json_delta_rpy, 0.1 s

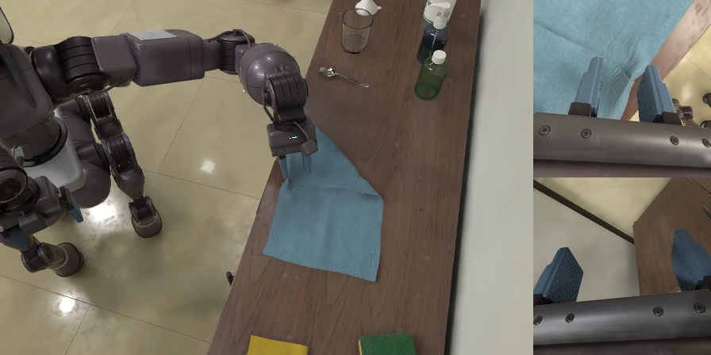R 587 75 956, 0 0 -100, 0 100 0, 94. L 655 559 864, 45 -13 -88, -30 -95 -1, 38. Camera 1108 295 1691, -48 20 -85, 47 88 -5

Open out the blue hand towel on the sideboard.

{"left": {"position": {"x": 1.7, "y": 0.1, "z": 2.3}, "rotation": {"roll": -0.2, "pitch": -0.7, "yaw": 3.6}}}
